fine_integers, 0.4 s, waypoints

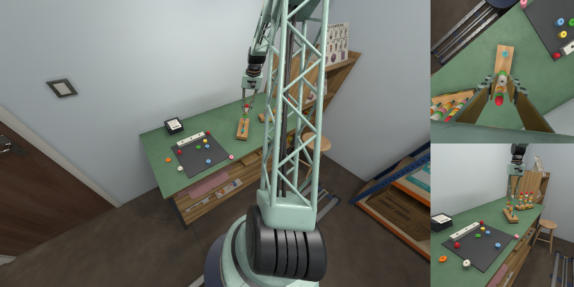R 689 -509 212, 0 0 -100, 71 71 0, 29. Camera 48 167 785, 59 -37 -72, -54 -84 0
68867,-50925,21200,-11984,-28998,11,2898

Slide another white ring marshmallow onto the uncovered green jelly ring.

68895,-50738,20554,-11981,-28995,14,2107
